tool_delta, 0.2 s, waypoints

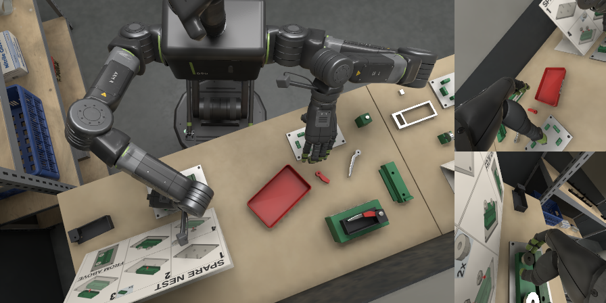R -180 955 64, 0 100 0, -99 0 16, 42, tips 15 19 125, 24 75 126, 7 76 126, -10 40 66, -21 39 60. L 213 806 230, 0 100 0, -1 0 100, 96, tips 15 12 123, 21 -106 124, 4 -106 125, -13 -107 122, -28 -104 102. Base. Camera 1009, 0 97 23, 100 0 0

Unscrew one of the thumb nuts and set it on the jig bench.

R499500500500500501500t500500500m500501500r500500500l501499500 L500501500 B500500500
